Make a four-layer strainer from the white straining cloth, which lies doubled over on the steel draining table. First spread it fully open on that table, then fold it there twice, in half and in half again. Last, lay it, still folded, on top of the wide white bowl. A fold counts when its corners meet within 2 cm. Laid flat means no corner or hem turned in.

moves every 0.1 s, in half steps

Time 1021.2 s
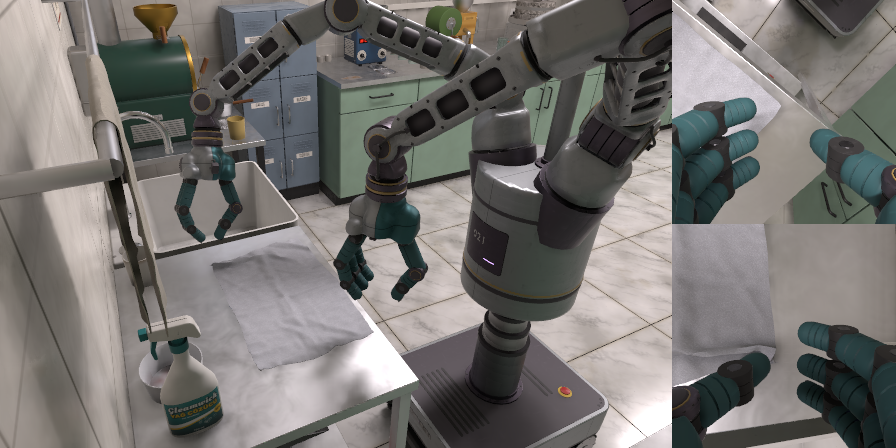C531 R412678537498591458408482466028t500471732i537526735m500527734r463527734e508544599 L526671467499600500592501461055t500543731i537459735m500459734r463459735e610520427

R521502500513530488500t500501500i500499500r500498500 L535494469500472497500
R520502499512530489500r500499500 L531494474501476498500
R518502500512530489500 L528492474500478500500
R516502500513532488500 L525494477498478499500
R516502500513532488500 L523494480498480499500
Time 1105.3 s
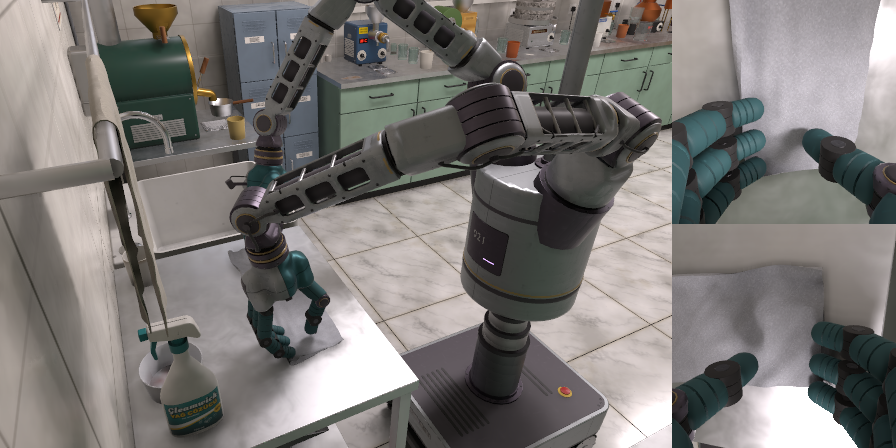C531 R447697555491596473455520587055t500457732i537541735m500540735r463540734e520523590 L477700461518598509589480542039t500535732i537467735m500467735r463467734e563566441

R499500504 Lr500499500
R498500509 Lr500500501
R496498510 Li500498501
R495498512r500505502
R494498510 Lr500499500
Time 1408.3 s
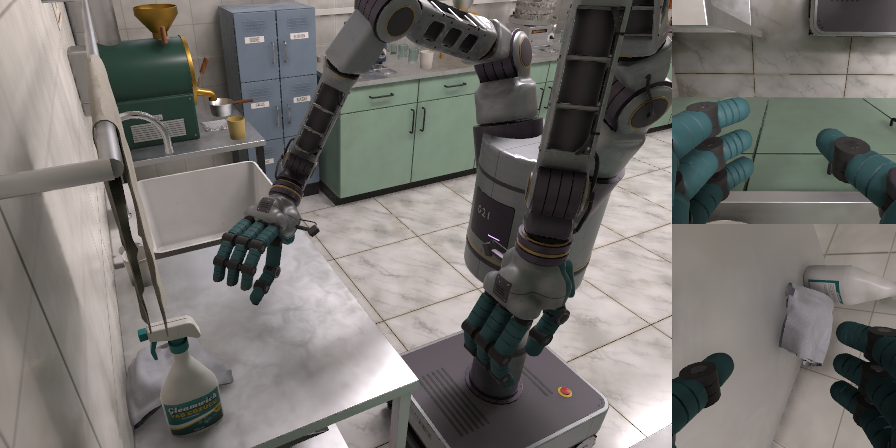C531 R447678478469556423480417448109t500430732i537567735m500567735r463567735e530532526 L586672417500600500591500542069t500550732i537452735m500452735r463452734e605481453

R470498532497462497500
R467500529497464500500
R462500525497464500500
R459502523497464500500
R458504521497464500500
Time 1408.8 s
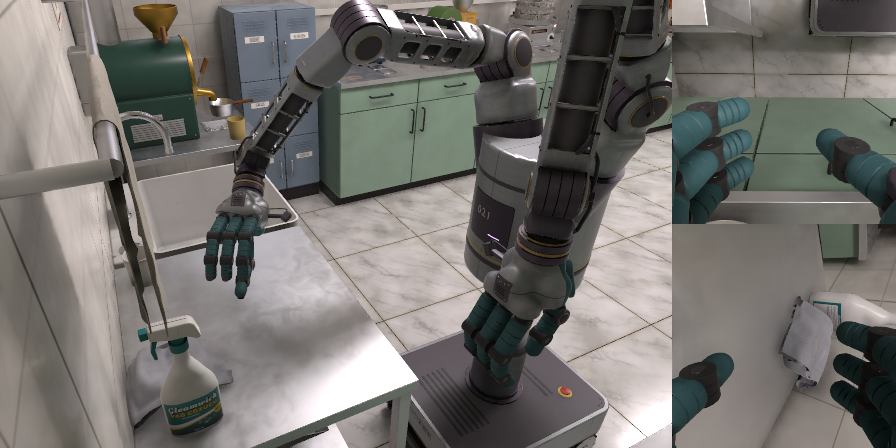C531 R438679484497555417498417445109t500430732i537567735m500567735r463567735e516547538 L586672417500600500591500542069t500550732i537452735m500452735r463452734e605481453

R456504517496466499500
R458504514494470500500
R460504513496472502500
R467504508496478502500
R475502505496486502500
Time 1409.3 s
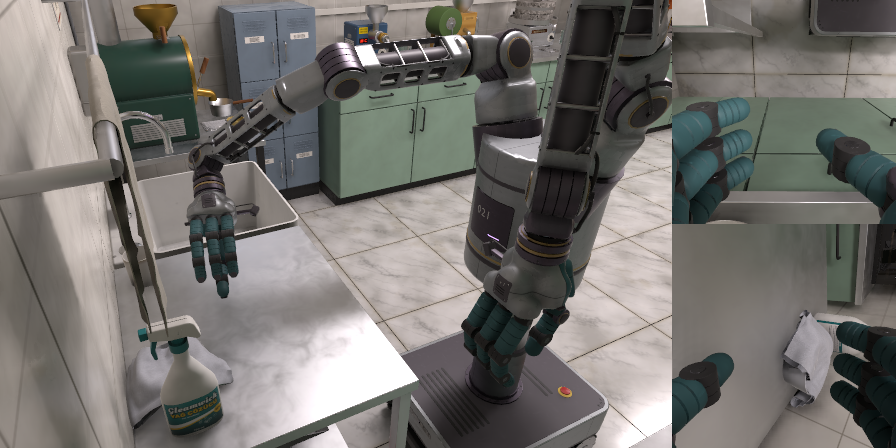C531 R429681487522554419512416447109t500430732i537567735m500567735r463567735e506572553 L586672417500600500591500542069t500550732i537452735m500452735r463452734e606481453

R483502504495492503500
R482500503495494503500
R477502502496494502500
R482502503496492502500
R493502505496494502500
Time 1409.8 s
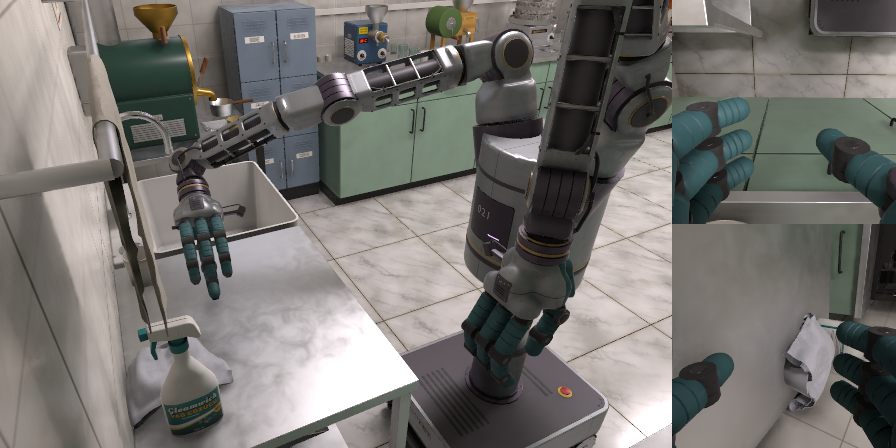C531 R424683488530555422518416448109t500430732i537567735m500567735r463567735e503593567 L586672417500600500591500542069t500550732i537452735m500452735r463452734e606481453

hold
hold
R504494498
hold
hold
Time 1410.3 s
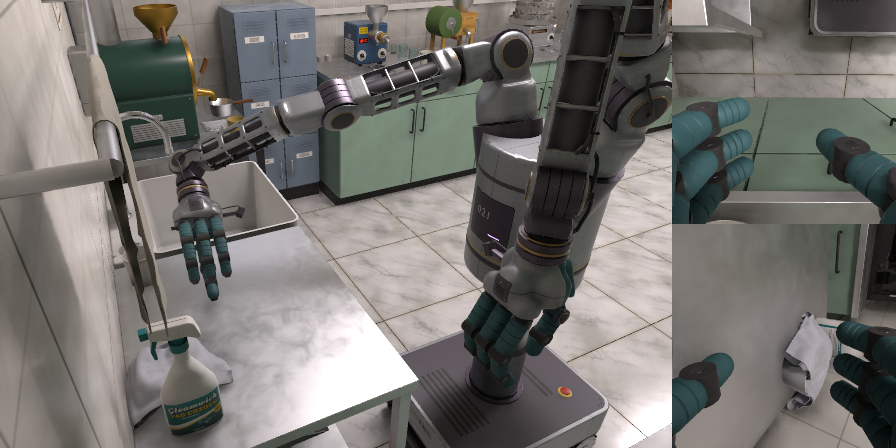C531 R424683488529553420518415450109t500430732i537567735m500567735r463567735e503598571 L586672417500600500591500542069t500550732i537452735m500452735r463452734e605481453

hold
R511494502
hold
hold
hold
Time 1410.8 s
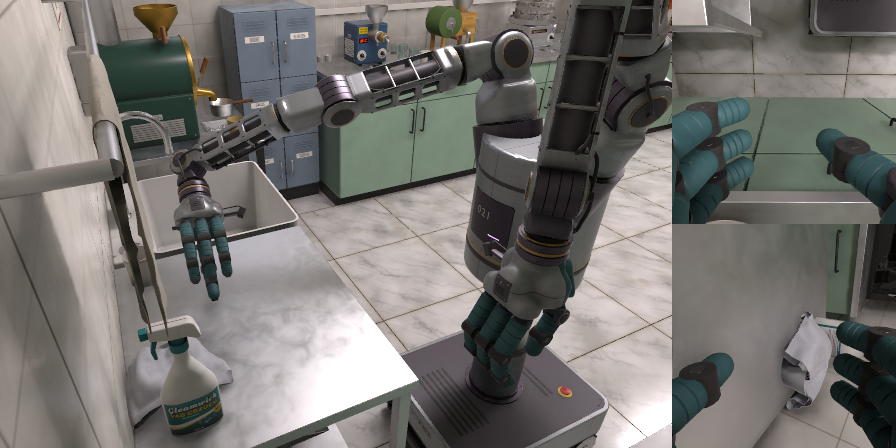C531 R424683488529553420518415450109t500430732i537567735m500567735r463567735e503595569 L586672417500600500591500542069t500550732i537452735m500452735r463452734e605481453

hold
L496504507498502509500t500502500i500498500m500498500r500498500
L492510512498506517500t500508500i500493500m500492500r500492500e544504456
L494512513499508520500t500513500i500487500m500487500r500487500e564506442
L495508512497508519500t500517500i500483500m500483500r500483500
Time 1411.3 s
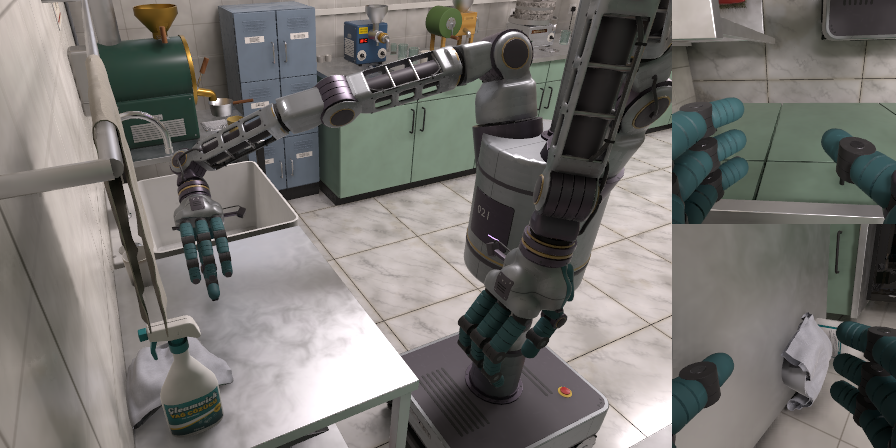C531 R424683488529553420518415450109t500430732i537567735m500567735r463567735e503595568 L584675419491600499592509539087t500559732i537443735m500443735r463443735e613481447

L495506509498506517500t500514500i500486500m500486500r500486500
L494504510500504516500r500492500
L495504509500504516500
L496504510500504516500m500499500
L496502507500504516500
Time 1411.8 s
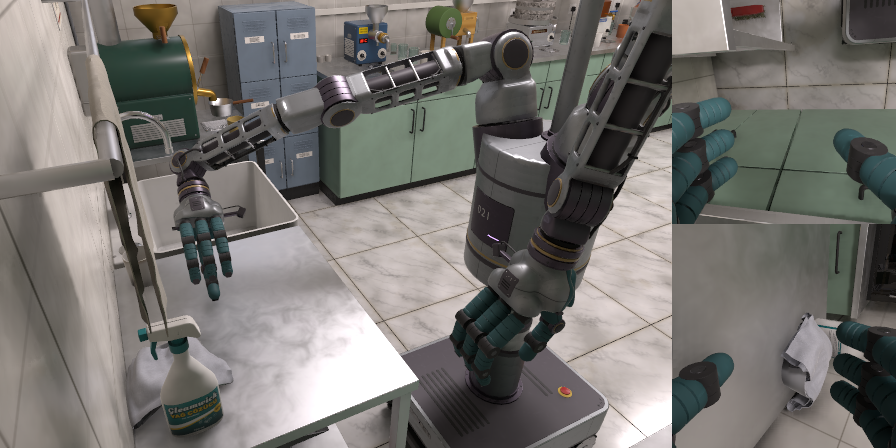C531 R425683488529553420518415450109t500430732i537567735m500567735r463567735e503595569 L582677421479598497592520535109t500569732i537432735m500432735r463433735e628484434

L495504509500506516500t500501500
L495506509500506516500
L493506508500504516500
L494506510500504516500
L494506510500506516500
